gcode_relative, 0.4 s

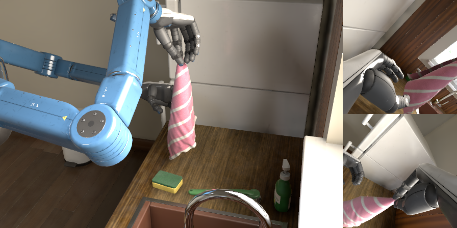R 705 -329 448, 22 -21 -95, 86 50 9, 0, tips 19 58 177, 31 74 179, 5 72 178, -18 70 173, -39 73 155. L 726 -177 179, -24 -96 -14, -97 24 0, 50, tips 21 -31 176, 30 -102 178, 5 -103 178, -18 -103 173, -39 -105 155. Camera 105 -1440 1001, 38 77 -52, 88 -47 -4

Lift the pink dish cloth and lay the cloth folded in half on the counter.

T1 G91 G1 X-3.8 Y1.7 Z0.7 A-0.7 B0.0 C16.6 S0.0
T2 G91 G1 X0.0 Y0.0 Z0.0 A0.0 B0.0 C0.0 S50.3
